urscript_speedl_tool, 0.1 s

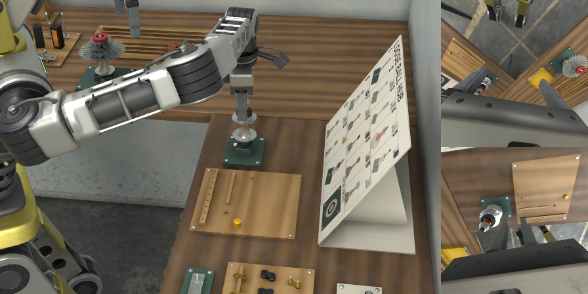R 21 885 1321, 0 100 0, -3 0 -100, 27. L -222 722 1439, 0 100 0, -37 0 93, 110. Base. Camera 1046, -2 60 80, 100 3 0

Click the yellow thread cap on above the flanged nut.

speedl(in_tool([-0.008, 0.197, 0.128, 0.01, 0.01, -0.07]), a=5) # right
rq_move(193) # right
speedl(in_tool([0.000, 0.000, 0.000, 0.00, 0.00, 0.00]), a=5) # left
rq_move(0) # left
set_base([0.000, 0.000, 0.00])
